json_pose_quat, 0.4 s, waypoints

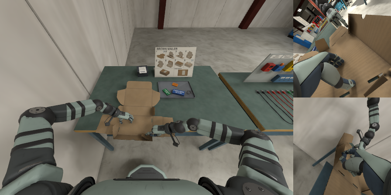R 359 -49 887, 3 25 -97, 14 96 25, 0, tips 28 66 79, 25 93 102, 4 34 54, -8 32 50. L 458 151 874, -5 -1 -100, -13 99 -1, 58, tips 13 -2 104, 18 -73 105, 4 -73 104, -10 -75 102. Base. Head 0 50. Camera 127 -1 1558, 64 0 -77, 0 -100 0
{"right": {"position": [0.359, -0.049, 0.887], "rotation": [0.006, 0.072, 0.990, 0.125], "gripper": 0.000, "thumb": [0.028, 0.066, 0.079], "index": [0.025, 0.093, 0.102], "middle": [0.004, 0.034, 0.054], "ring": [-0.008, 0.032, 0.050]}, "left": {"position": [0.458, 0.151, 0.874], "rotation": [0.026, 0.064, -0.998, 0.006], "gripper": 0.058, "thumb": [0.013, -0.002, 0.104], "index": [0.018, -0.073, 0.105], "middle": [0.004, -0.073, 0.104], "ring": [-0.010, -0.075, 0.102]}, "base": [0.000, 0.000, 0.000], "head": [0.002, 0.873]}

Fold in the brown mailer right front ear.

{"right": {"position": [0.371, -0.053, 0.896], "rotation": [0.004, 0.077, 0.989, 0.125], "index": [0.025, 0.092, 0.102], "middle": [0.004, 0.033, 0.053], "ring": [-0.009, 0.031, 0.050]}, "left": {"position": [0.456, 0.154, 0.863], "rotation": [0.031, 0.070, -0.997, 0.009], "gripper": 0.056, "thumb": [0.012, -0.005, 0.104], "index": [0.018, -0.074, 0.105], "middle": [0.003, -0.073, 0.105]}, "base": [0.000, 0.000, -0.001], "head": [-0.016, 0.858]}
